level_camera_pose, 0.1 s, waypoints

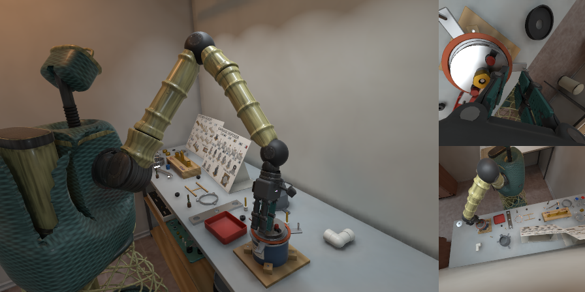R 100 500 679, -22 95 -24, -64 -32 -70, 23. Base. Camera 667, -2 32 95, 100 7 0
R525625420478595476436468430023 B500500500

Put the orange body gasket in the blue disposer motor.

R525619422478595476436467430063
